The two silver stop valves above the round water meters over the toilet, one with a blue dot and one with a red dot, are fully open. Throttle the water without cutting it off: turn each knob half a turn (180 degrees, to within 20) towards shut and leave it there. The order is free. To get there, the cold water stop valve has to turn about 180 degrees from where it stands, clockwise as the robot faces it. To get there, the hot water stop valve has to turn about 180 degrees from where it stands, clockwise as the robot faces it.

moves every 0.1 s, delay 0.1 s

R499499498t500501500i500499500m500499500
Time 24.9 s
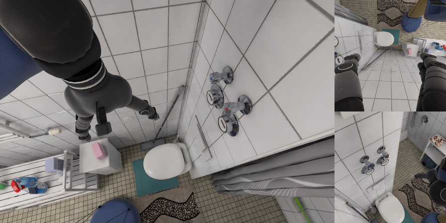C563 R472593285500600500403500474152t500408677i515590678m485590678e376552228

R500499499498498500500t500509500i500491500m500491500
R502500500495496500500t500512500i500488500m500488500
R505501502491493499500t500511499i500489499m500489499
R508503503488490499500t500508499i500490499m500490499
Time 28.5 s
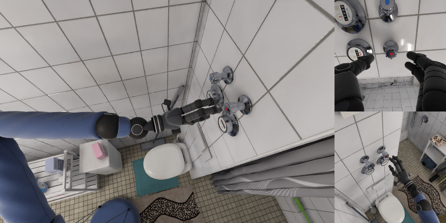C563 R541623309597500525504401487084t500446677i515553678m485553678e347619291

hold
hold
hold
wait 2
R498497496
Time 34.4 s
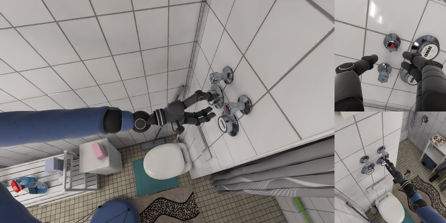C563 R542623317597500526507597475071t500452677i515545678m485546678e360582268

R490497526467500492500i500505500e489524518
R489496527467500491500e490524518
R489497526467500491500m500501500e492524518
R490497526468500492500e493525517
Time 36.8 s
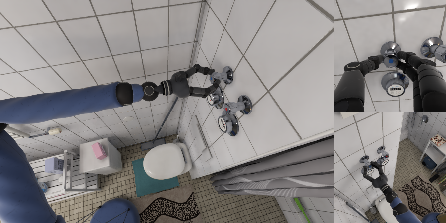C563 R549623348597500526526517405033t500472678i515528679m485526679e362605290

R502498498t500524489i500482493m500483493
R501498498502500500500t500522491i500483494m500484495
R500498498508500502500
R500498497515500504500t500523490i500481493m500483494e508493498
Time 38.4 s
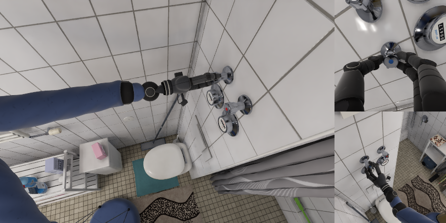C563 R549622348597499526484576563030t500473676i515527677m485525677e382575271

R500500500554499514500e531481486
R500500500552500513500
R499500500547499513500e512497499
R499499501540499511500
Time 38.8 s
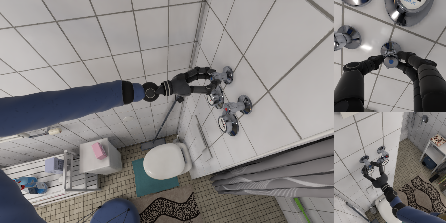C563 R549623348597499526475519595030t500473676i515527677m485525677e390569266

R499499501531499508500
R499499501522500506500
R499499501512500503500
hold
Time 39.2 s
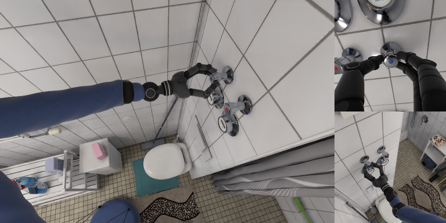C563 R549623348597500525475478594030t500473676i515526677m485525677e392568265

R499498501501499500500
hold
Rt500522492i500484495m500486496
R498498501t500507498i500494499m500495499
R495498500t500499500i500501500m500501500
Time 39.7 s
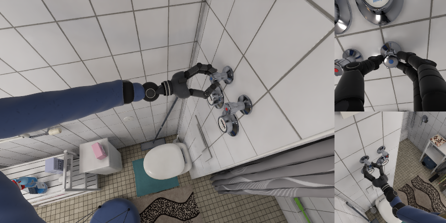C563 R549623348597500526475477594031t500473676i515526677m485525677e392568264

R489499498t500498500i500502500m500502500
R481499496t500498500i500504500m500504500e492499497
R470498492t500498499i500505500m500504500e483498493
R462497488t500489499i500512500m500512500e476499491
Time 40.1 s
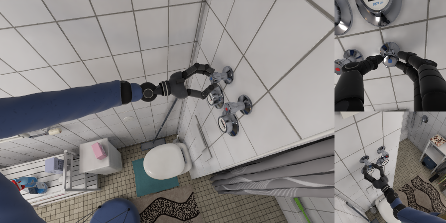C563 R546623348597499526475476594038t500468677i515528678m485528677e389567263

R460496486t500481500i500519501m500520501e473501490
R465497488t500476500i500525500m500525500e476501491
R474499491t500475500i500526500m500527500e483502495
R484500494
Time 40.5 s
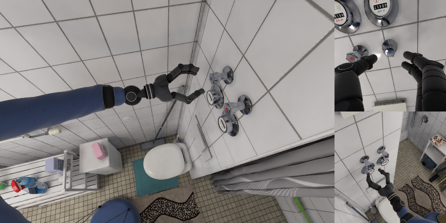C563 R529622343596499527474476594083t500446677i515552678m485551678e375566256

R492500497
hold
hold
hold
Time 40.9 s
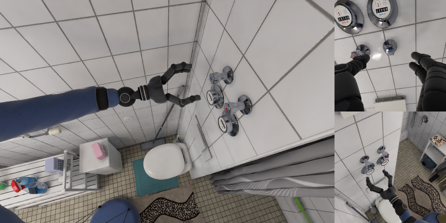C563 R527623342597500526474476594109t500433676i515565678m485565678e374566255

hold
hold
R498498498
R498498498
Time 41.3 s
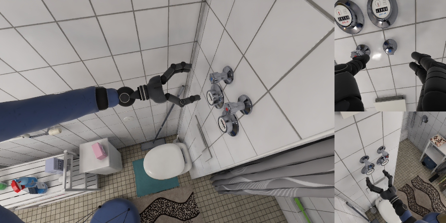C563 R526623342597499526474476594110t500433676i515565678m485565678e373566255

hold
hold
hold
hold
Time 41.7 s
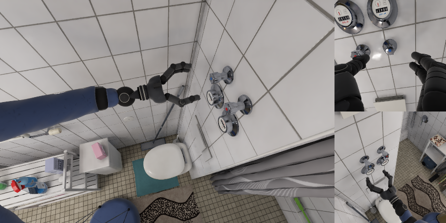C563 R526623342597499526475476594110t500433676i515565678m485565678e373566255

hold
hold
hold
hold
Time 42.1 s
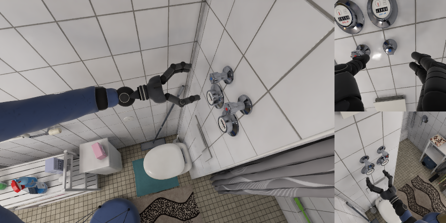C563 R526623342597499526475476594110t500433676i515565678m485565678e373566255

done
